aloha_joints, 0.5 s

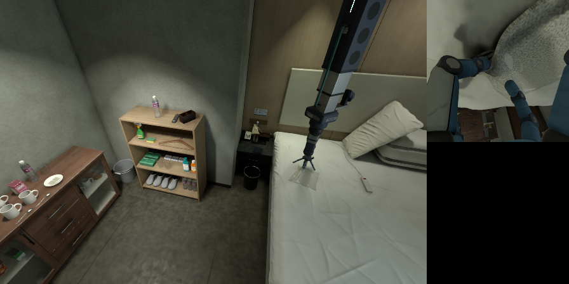R joints -33 15 63 0 -102 166, 225 144 26, -36 -23 -91, -62 -67 41, 37, tips 0 -27 147, 113 0 131, 0 26 146, -115 0 129. Torso joints 395. Base. Camera -1277 -935 1529, 29 75 -60, 93 -37 0
[-0.570, 0.259, 1.093, 0.008, -1.787, 2.906, 0.24, 0.000, -0.027, 0.147, 0.113, 0.000, 0.131, 0.000, 0.026, 0.146, -0.115, 0.000, 0.129, 0.395, 0.000, 0.000, 0.000]

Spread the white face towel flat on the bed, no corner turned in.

[-0.571, 0.413, 0.788, 0.000, -1.764, 2.918, 0.25, 0.000, -0.027, 0.147, 0.115, 0.000, 0.129, 0.000, 0.027, 0.147, -0.115, 0.000, 0.129, 0.395, 0.000, 0.000, 0.000]
